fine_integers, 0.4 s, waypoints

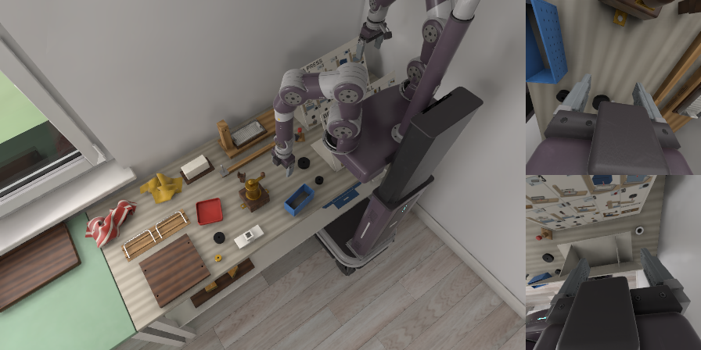R 351 -218 350, 0 0 -100, 0 -100 0, 94. L 224 334 99, 6 3 -100, 99 12 6, 78. Base. Camera -407 756 1345, 45 -23 -86, -56 -83 -7
35148,-21835,35006,-31410,-1,53,9400,22393,33429,9929,20684,23275,970,7755,0,0,0

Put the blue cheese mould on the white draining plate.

35056,-21815,35045,-31413,-1,25,9400,7780,34993,9020,20130,24082,25,7755,-5,0,0
